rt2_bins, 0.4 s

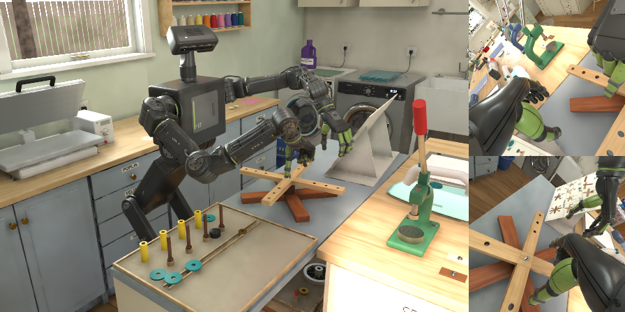R 538 -65 123, 0 -1 -100, 9 100 -1, 71, tips 16 -12 123, 15 106 124, 6 44 75, -10 40 67, -21 39 61. L 601 92 154, 0 0 -100, -94 35 0, 65, tips 15 -7 125, 21 -86 125, 4 -86 126, -12 -87 122, -27 -89 109. Base. Camera 1088 -1209 663, -54 76 -36, 82 57 -2

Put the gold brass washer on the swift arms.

0 127 122 128 129 127 115 138 128 144 129 128 113 129 128 128 128 128 129 127 128 128 127 128 128 128 128 128 128 82 128 128 128 128 128 128 128 128 128 128 128 128 128 128 128 128 128 128
